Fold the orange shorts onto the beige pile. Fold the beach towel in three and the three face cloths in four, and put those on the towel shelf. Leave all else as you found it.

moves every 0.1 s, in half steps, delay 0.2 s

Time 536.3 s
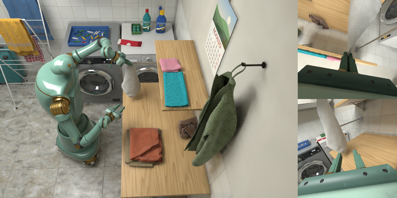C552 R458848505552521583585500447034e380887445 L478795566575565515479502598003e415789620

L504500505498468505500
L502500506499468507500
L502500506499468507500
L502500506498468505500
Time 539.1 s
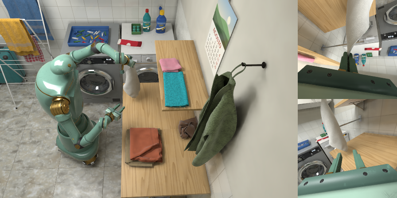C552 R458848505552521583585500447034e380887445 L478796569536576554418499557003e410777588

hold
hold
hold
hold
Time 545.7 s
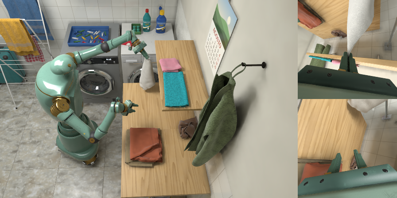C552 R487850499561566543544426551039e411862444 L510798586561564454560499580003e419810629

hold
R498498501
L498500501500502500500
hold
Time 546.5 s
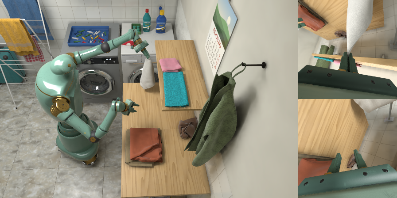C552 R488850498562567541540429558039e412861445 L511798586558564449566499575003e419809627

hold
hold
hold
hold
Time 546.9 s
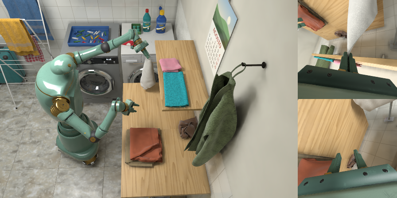C552 R488850498562567541540429557039e412861445 L511798586558564449566499575003e419809627

hold
hold
hold
hold
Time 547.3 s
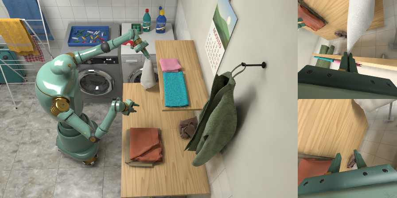C552 R488850498562567541540429557039e412861445 L511798586558564449566499575003e419809627

hold
hold
hold
hold
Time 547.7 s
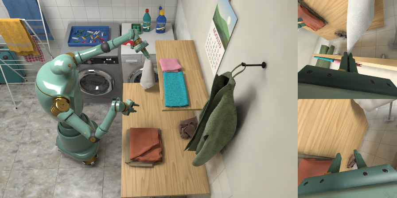C552 R488850498562567541540429557039e412861445 L511798586558564449566499575003e419809627

hold
hold
hold
hold
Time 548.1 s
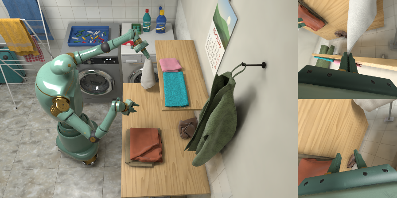C552 R488850498562567541540429557039e412861445 L511798586558564449566499575003e419809627

hold
hold
hold
hold
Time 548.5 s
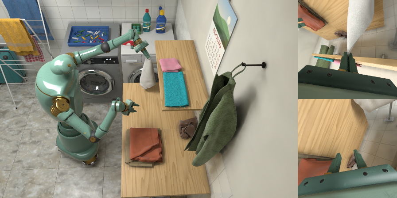C552 R488850498562567541540429557039e412861445 L511798586558564449566499575003e419809627

hold
hold
hold
hold
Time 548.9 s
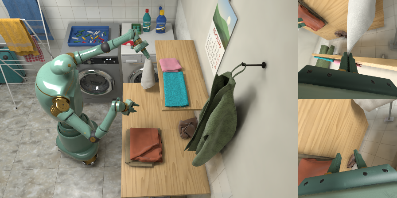C552 R488850498562567541540429557039e412861445 L511798586558564449566499575003e419809627

hold
hold
hold
hold
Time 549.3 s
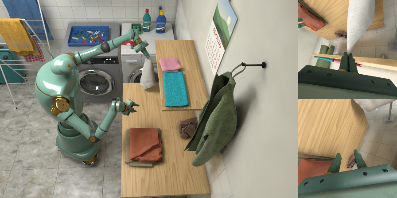C552 R488850498562567541540429557039e412861445 L511798586558564449566499575003e419809627

hold
hold
hold
hold
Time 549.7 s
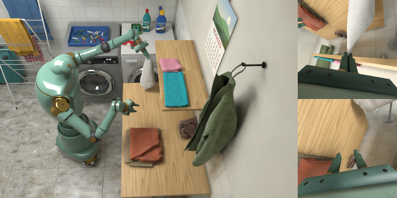C552 R488850498562567541540429557039e412861445 L511798586558564449566499575003e419809627

hold
hold
hold
hold
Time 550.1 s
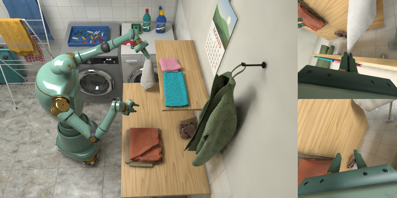C552 R488850498562567541540429557039e412861445 L511798586558564449566499575003e419809627

hold
hold
hold
hold
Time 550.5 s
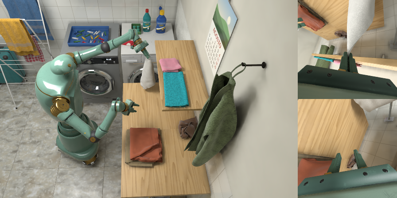C552 R488850498562567541540429557039e412861445 L511798586558564449566499575003e419809627

hold
L488510492502500499500
L475522482503500497500
L471530477505502496500
L472530475503502497500
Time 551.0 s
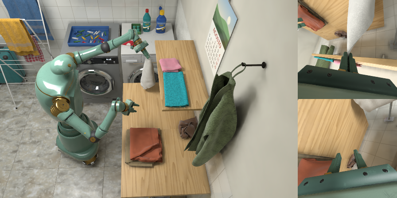C552 R488850498562567541540429557039e412861445 L510799586558564450566499575003e419810627

L473530472503502497500
L472530473
L469530472505502496500
L467532468508502494500
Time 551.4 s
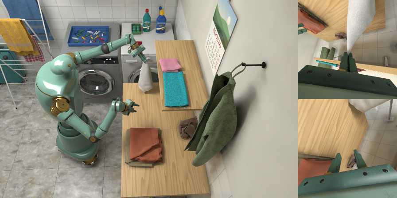C552 R488850498562567541540429557039e412861445 L504806580560563452566494575003e417820634

L464534465510500492500
L464534465508500492500
L464532465508502492500
L465532467508502494500
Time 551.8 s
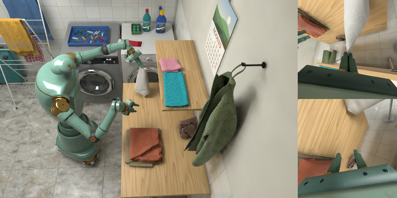C552 R488850498562567541540429557039e412861445 L497813573564563455565487575003e416826637

L467532468508500494500
L470532469508500492500
L473532470508502492500
L473532472507502495500
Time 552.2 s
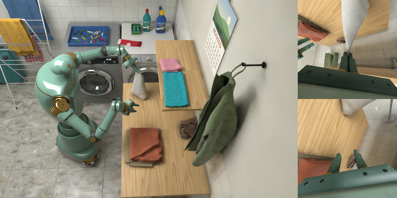C552 R488850498562567541540429557039e412861445 L491820566566563458565481574003e415829637

L473532470507500495500
L471532471508500492500
L471532471508500492500
L473532472508500492500
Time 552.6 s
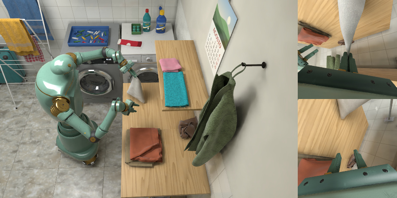C552 R488850498562567541540429557039e412861445 L485827560568562461564474572003e415833637

L474532474508500494500
L475530476508500494500
L477530475508500492500
L477528477508500492500
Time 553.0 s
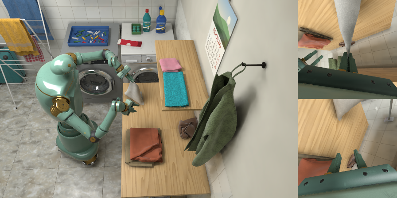C552 R488850498562567541540429557039e412861445 L480834554572560465563467571003e415836635

L477530475506500493500
L477530475506500493500
L477530475508500492500
L477528477508500494500
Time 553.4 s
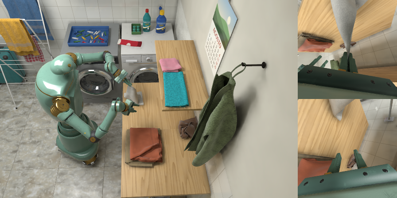C552 R488850498562567541540429557039e412861445 L474841548575558468561460569003e416841632

L486518486
L494506496
hold
hold
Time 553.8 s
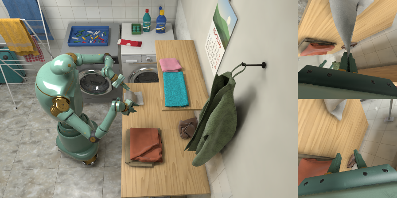C552 R488850498562567541540429557039e412861445 L471846544577557470559455567003e416843629

hold
hold
hold
hold
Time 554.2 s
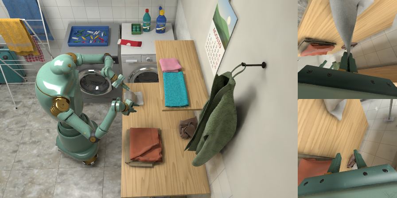C552 R488850498562567541540429557039e412861445 L471846544576557470559455567003e416843629

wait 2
R506504515490488497504 L489502500495498498500
R515508531479476496500 L479504502488496498500
R519510540474472495497 L476504504486494497500
R517508541477472497500 L476502504486494497500
R516510539477472497500 L475504502487494499500
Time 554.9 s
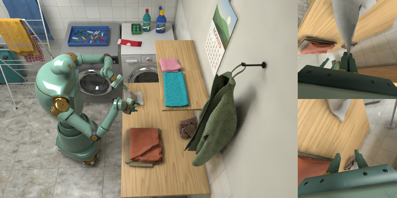C552 R491851502559570541532434568043e414860447 L468846544577555469558459570003e415845630

R518510538474472495500 L475504502485494500500
R519510540474472495500e525484544 L475504502485494500500
R519510540477472497500 L476504504486494497500
R520510537477472497505 L475504502486494497500
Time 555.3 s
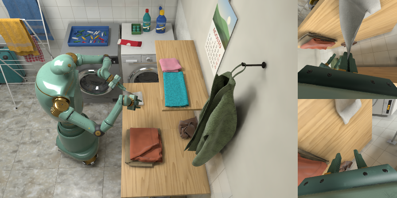C552 R495854511552576539514448584040e419856454 L463848545579551466554466577003e413849632

R518510538477474497500 L475506502487494499500
R509516542480474498497 L478506505490494497500
R497522546482472499500 L481508506494494496500
R493522546483472501500 L484508502496494495500
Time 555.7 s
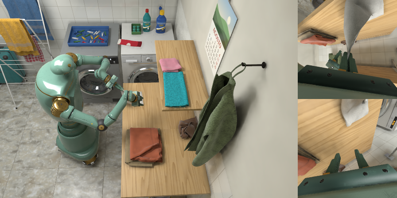C552 R499856519546581536495462593045e424851463 L458849546581546465551473582003e410853633

R493524546483472501500 L484508502498494494500
R493524546483472501500 L484506502498494494500
R494522548483472501500 L484506502498494494500
R496522547483472501504 L484506502497494493500
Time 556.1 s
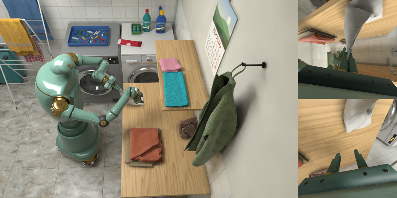C552 R498862529539586534475474593042e426849471 L454851547584542467546473584003e408857633

R497522546483472501500 L484508502497494493500
R496524547483472501497 L484508502498494494500
R495524545485474500500 L484508502498494494500
R495524545485474500500 L482506503498492494500
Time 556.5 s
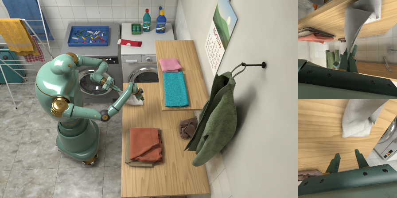C552 R497867540531590530456486589045e428846480 L451852547588538470542473587003e406861632

R494522544483472501500 L483506505498494494500
R495520545483472501500 L484506504498494494500
R495520545486474502500 L484506502498494494500
R497512529491484499500 L489504500
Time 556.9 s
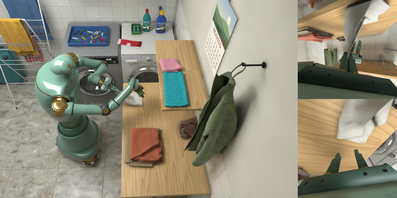C552 R496872549525594524439496579043e428842490 L447854548590534473537473589003e404866630

hold
R499498498500500500500
hold
hold
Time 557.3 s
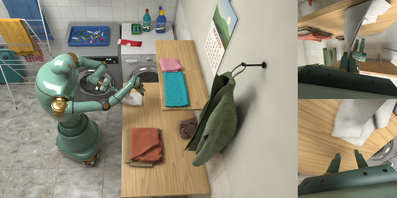C552 R496875554523595521431501573043e427838498 L446855548591532474535473590003e403868629

hold
R487516505500492500500
R474532511498482501500
R469540515496478502500
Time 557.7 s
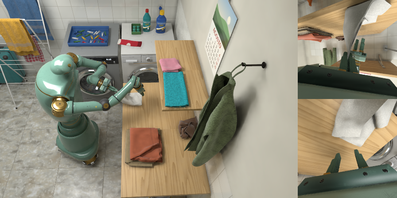C552 R495875554522595521431500572043e427838498 L446855548591532474535473590003e403868629

R469540515497478503503
R469540515499478503500
R469538515499478503496
R474536511
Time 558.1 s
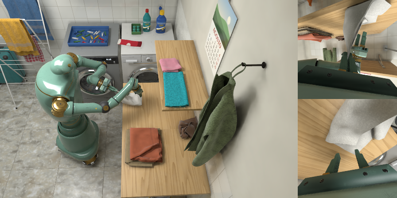C552 R489883558517596522420500561046e426844498 L446855548591532474535473590003e403868629

R480532508500496500500
R484534504
R484532504
R492518501
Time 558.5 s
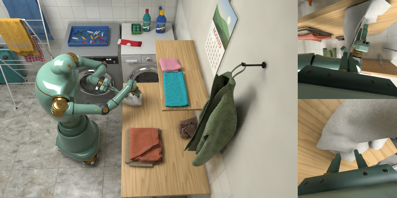C552 R484891560515596523416500554042e424850497 L446855548591532474535473590003e403868629

R496506500
hold
hold
R500498500
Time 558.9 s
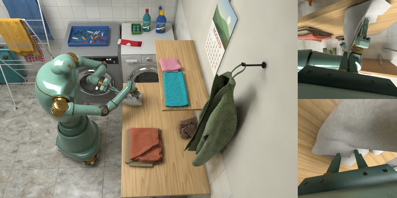C552 R483895560515596523416500554042e423853496 L446855548591532474535473590003e403868629

R500500500
R501504497
R500506494
R500504496
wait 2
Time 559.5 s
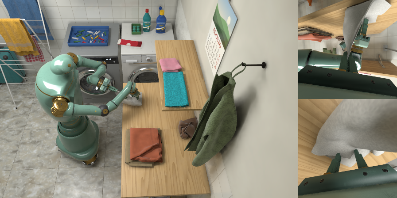C552 R483896560515596523416500554042e423853496 L446855548591532474535473590003e403868629

R498500501500500500490
R499500498500500500490
hold
R500500500500500500503
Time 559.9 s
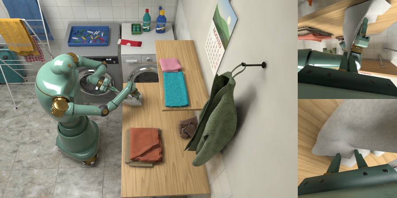C552 R483896559515596523416500554036e423853496 L446855548591532474535473590003e403868629

R498500501500500500494
R498498501500500500490
hold
R500500500500500500503
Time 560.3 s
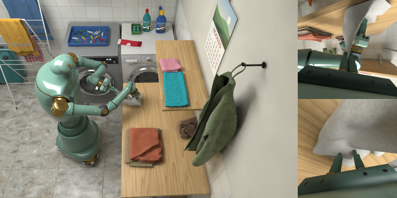C552 R483896559515596523416500554026e423853496 L446855548591532474535473590003e403868629

R500500500500500500494
hold
hold
hold
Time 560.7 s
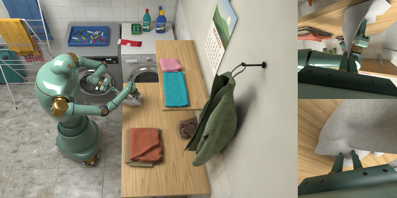C552 R483896559515596523416500554019e423853496 L446855548591532474535473590003e403868629

R497498499499500498493
hold
R499500498500500500500
R500500500500500500495
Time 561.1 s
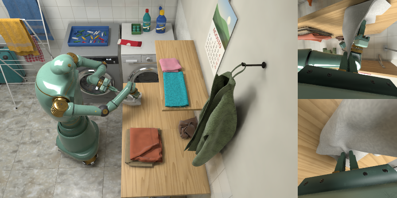C552 R483896559515596523416501554012e423854496 L446855548591532474535473590003e403868629

hold
R497500499500500500503
R497500499500500500495
hold
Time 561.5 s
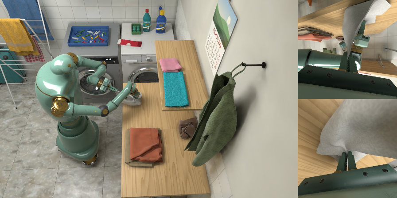C552 R483896559515596523416501554006e423854496 L446855548591532474535473590003e403868629

hold
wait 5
R500490500 L500498500499498498500
R501482497 L499496498497498497500
R503476497 L499494498
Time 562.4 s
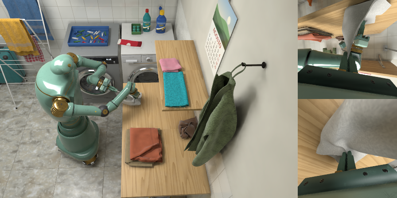C552 R483895559515596523416501554003e423854495 L446854548591531475534473590003e403868629

R504474494 L499494498497500499500
R507464491502506499500 L499488498495498498500
R513454488506512498500 L500482500494498496500
R516448487505514496500 L502480499494498496500
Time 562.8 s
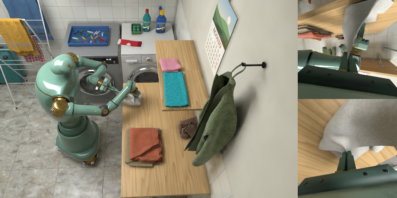C552 R484891558516596523416501555003e424852495 L446853548592530474534474591003e403868629

R518448486505514496500 L503480501492498497500
R516448487505514496500 L502482499492498497500
R516450487507514495500 L502482499492498497500
R516452487507514495500 L502480499492498497500
